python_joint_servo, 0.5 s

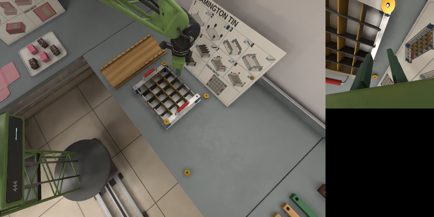R joints -14 52 89 0 38 47, 929 215 947, 0 0 -100, 54 84 0, 34. Torso joints 755. Base. Camera 781 -144 1556, 3 32 -95, 95 -30 -7
arm.servo_j([-0.243, 0.912, 1.561, 0.000, 0.669, 0.816])
arm.gripper.move(0.034)
torso.move(0.755)
base.move(0.000, 0.000, 0.000)

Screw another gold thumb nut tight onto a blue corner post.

arm.servo_j([-0.168, 0.945, 1.481, -0.008, 0.713, 0.374])
